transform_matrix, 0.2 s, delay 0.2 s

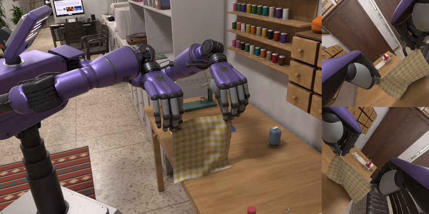R 890 128 275, 16 -15 -98, 83 -52 21, 0, tips 23 72 218, 37 93 221, 7 95 221, -22 88 213, -49 91 191. L 1064 301 269, 20 -19 -96, -63 73 -27, 0, tips 26 -73 217, 37 -92 220, 7 -89 220, -22 -89 213, -48 -91 191. Camera 1422 -812 860, -48 77 -42, 86 50 -9
right matrix: 0.538 0.828 0.157 0.890 0.842 -0.518 -0.151 0.128 -0.043 0.213 -0.976 0.275; gripper: 0.000; thumb: 0.023 0.072 0.218; index: 0.037 0.093 0.221; middle: 0.007 0.095 0.221; ring: -0.022 0.088 0.213; little: -0.049 0.091 0.191
left matrix: -0.753 -0.628 0.198 1.064 -0.658 0.730 -0.186 0.301 -0.028 -0.270 -0.963 0.269; gripper: 0.000; thumb: 0.026 -0.073 0.217; index: 0.037 -0.092 0.220; middle: 0.007 -0.089 0.220; ring: -0.022 -0.089 0.213; little: -0.048 -0.091 0.191

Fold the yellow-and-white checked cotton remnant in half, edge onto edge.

right matrix: 0.537 0.830 0.151 0.864 0.842 -0.518 -0.151 0.155 -0.048 0.208 -0.977 0.238; thumb: 0.029 0.103 0.207; index: 0.035 0.073 0.214; middle: 0.008 0.085 0.216; ring: -0.022 0.089 0.213; little: -0.048 0.092 0.191
left matrix: -0.760 -0.627 0.173 1.039 -0.650 0.738 -0.182 0.329 -0.013 -0.250 -0.968 0.231; thumb: 0.029 -0.099 0.207; index: 0.035 -0.074 0.214; middle: 0.008 -0.081 0.216; ring: -0.022 -0.088 0.213
